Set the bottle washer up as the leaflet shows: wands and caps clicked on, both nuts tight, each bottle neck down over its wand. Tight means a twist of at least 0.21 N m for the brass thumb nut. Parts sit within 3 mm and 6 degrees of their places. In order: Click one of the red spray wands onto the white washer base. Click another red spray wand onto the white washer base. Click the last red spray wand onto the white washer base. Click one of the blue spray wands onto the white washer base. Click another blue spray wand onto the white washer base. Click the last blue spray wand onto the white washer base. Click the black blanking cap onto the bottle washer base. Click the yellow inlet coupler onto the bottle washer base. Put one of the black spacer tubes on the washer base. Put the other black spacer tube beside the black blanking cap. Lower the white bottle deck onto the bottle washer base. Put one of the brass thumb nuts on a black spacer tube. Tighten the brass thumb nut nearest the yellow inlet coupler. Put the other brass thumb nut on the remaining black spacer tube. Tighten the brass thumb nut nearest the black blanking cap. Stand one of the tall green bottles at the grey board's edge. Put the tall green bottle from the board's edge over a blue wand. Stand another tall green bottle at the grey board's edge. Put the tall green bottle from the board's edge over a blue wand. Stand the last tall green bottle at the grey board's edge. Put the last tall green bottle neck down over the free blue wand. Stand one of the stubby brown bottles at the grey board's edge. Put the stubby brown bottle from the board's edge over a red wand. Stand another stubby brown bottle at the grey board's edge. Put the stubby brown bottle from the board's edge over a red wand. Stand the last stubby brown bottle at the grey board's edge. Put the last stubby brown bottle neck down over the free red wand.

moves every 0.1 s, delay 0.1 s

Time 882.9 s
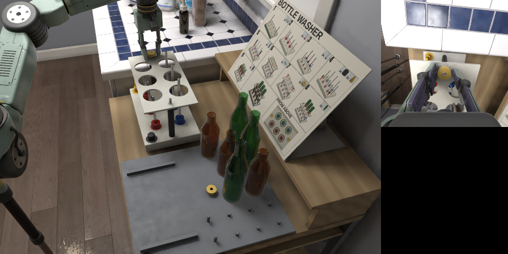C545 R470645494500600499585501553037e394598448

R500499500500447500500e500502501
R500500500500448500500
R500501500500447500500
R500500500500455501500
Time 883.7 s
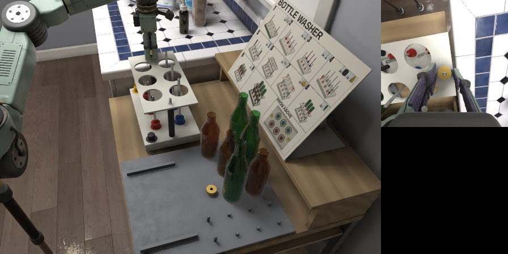C545 R470644494500600499488501599037e394597448

R500500500500523500484
R500500501500545500500
R500500501500552500500e502508504
R500500500500553500500
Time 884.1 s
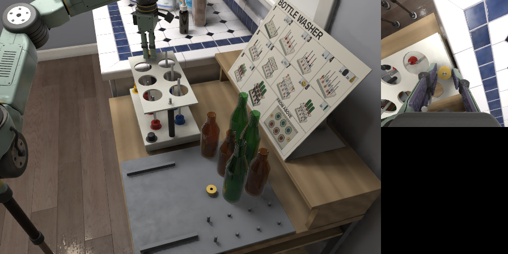C545 R470644494500600499531501595029e394600449

R500500500501554500500
R500500500500553500500e500506502
R500500499500552500493
R500500499500553500504e500506502
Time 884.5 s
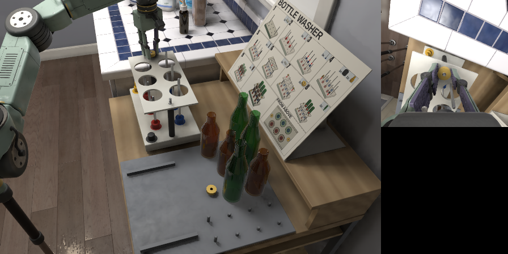C545 R470644494500600500590501544027e394604451

R499500499499553500500
R499500499499554500500e500506502
R499500499500554500500
R499500499500554500500e500505502
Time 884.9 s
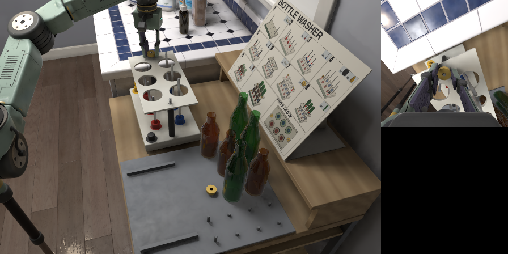C545 R470644494500600500589500455027e394607452

R499501499499553500500
R499501500499553500500e501505501
R499501500500553500500
R499501500500554500500e501504502
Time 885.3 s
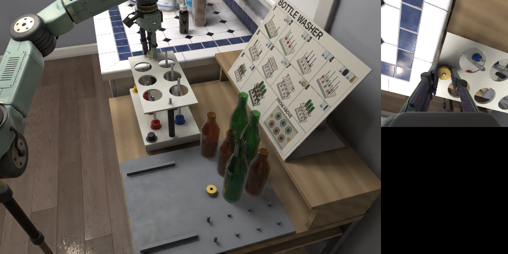C545 R470644494500600500539500408027e394609452

R500501500500553500500
R500501500500553500500
R500501501500553500500e500501500
R500501501500553500500e500491498
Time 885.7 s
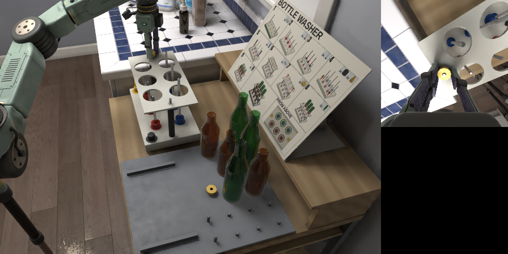C545 R470644494500600500459500409027e394610453

R500501501500553500500
R500501501500553500500e500501500
R500500501500553500500
R501500501500553500500e502504501
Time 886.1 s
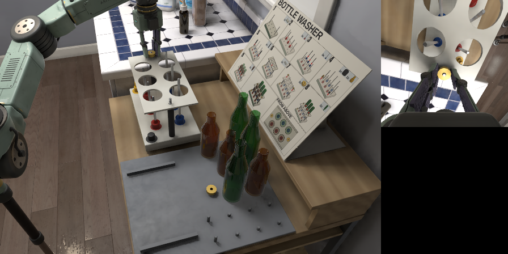C545 R470645494500600500406500466027e394610453

R501500501500553500500
R501500501500553500500e499494498
R501501501500554500500e498491497
R501501501500548499500
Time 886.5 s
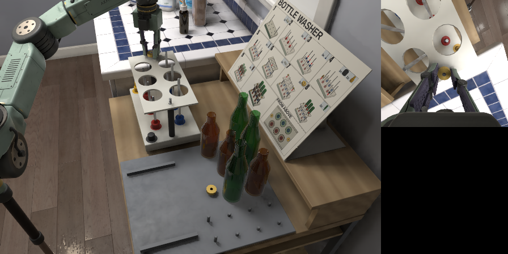C545 R470645494500600500411500545027e394609452

R501501501500531500500
hold
hold
R501501500500500499500
